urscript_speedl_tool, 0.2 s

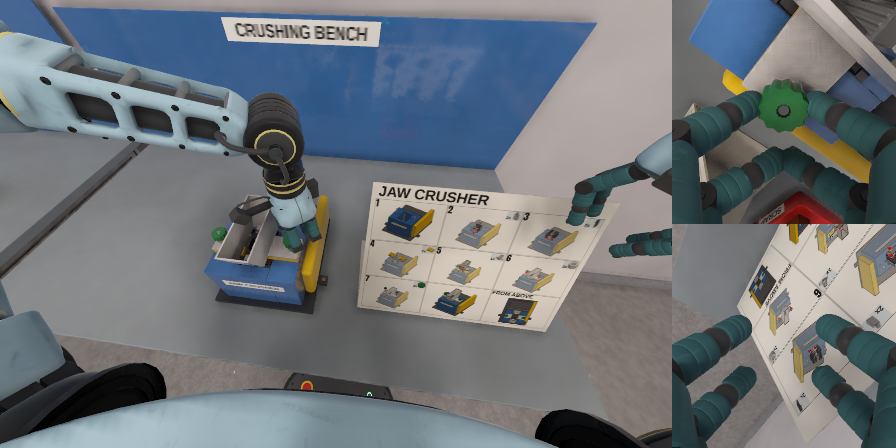R 355 235 173, 1 100 0, -42 0 91, 36, tips 19 -26 131, 19 26 131, -19 26 131, -19 -26 131. L -74 367 249, 0 100 0, -52 0 85, 21, tips 19 18 130, 19 -19 131, -19 -5 125, -19 5 125. Camera 549, 0 80 61, 100 0 0

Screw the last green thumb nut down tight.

speedl(in_tool([0.000, 0.000, 0.000, 0.00, 0.00, 0.00]), a=5) # right
rq_move(171) # right
set_thumb([0.000, 0.000, 0.000]) # right
set_index([0.000, 0.000, 0.000]) # right
set_middle([0.000, 0.000, 0.000]) # right
set_ring([0.000, 0.000, 0.000]) # right
speedl(in_tool([0.001, -0.022, 0.005, 0.01, -0.01, 1.14]), a=5) # left
rq_move(241) # left
set_thumb([-0.002, 0.026, 0.021]) # left
set_index([0.000, -0.030, 0.032]) # left
set_middle([0.000, -0.034, 0.026]) # left
set_ring([0.000, 0.031, 0.027]) # left
